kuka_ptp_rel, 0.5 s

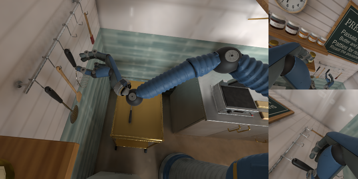R joints 94 37 59 67 3 66 28, 1038 -552 1481, 100 -2 1, -2 -100 0, 46, tips 26 39 198, 41 111 200, 12 111 200, -18 64 106. L joints 146 44 88 91 116 63 -90, 590 72 2010, 10 -84 -53, -99 -15 5, 154, tips 26 17 196, 37 -167 199, 7 -168 200, -22 -169 194. Torso joints 621. Camera 786 -145 1974, -3 -50 -86, -99 -8 8

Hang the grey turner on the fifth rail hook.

R: PTP_REL {A1 1.04, A2 2.50, A3 -0.80, A4 5.35, A5 -0.95, A6 2.89, A7 0.58}
L: PTP_REL {A1 -0.20, A2 -0.10, A3 -0.03, A4 -0.24, A5 0.03, A6 -0.06, A7 -0.22}
